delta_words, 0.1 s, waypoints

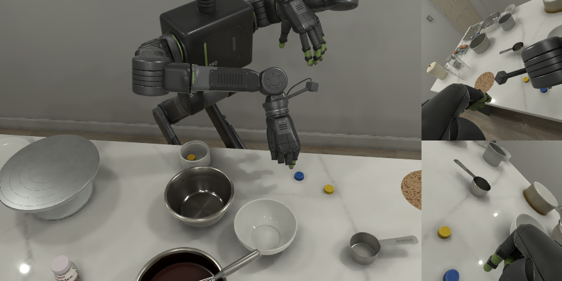R 125 804 755, 3 100 -1, 15 -2 -99, 26, tips 18 5 125, 17 53 126, 5 40 64, -10 38 59, -22 38 54. L 168 602 970, 0 100 0, -56 0 83, 96, tips 15 12 123, 21 -106 124, 4 -106 125, -13 -107 122, -28 -104 102. Camera 884, -7 68 73, 99 11 0

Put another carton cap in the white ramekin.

R right 79 down 17 near 41 tipaway 1 ccw 7 tipright 6 open 1t500500500i499503501m500500501r500500500l500499500 L left 1 tipaway 0
